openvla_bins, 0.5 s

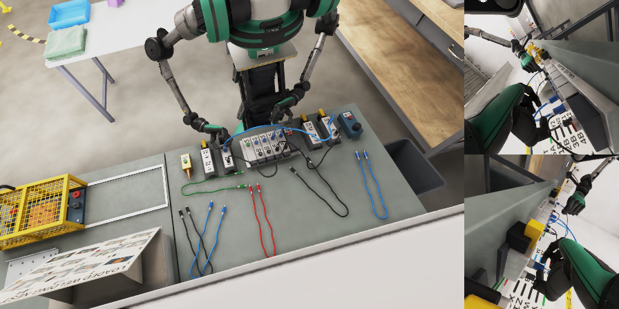R -33 -28 1043, 34 91 -23, 94 -34 6, 6, tips 18 31 108, 18 60 109, 6 45 63, -11 43 56, -22 42 51. L 232 -137 1040, -2 95 -31, 100 -1 -8, 12, tips 17 -28 107, 17 -66 108, 7 -43 74, -10 -40 66, -21 -39 60. Base. Camera 992, -9 -45 -89

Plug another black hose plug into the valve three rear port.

121 103 118 128 128 128 32 128 127 126 127 132 127 128 127 136 128 126 134 128 126 132 128 128 128 128 128 128 31 128 128 128 128 128 128 128 128 128 128 128 128 128 128 128 128 128 128
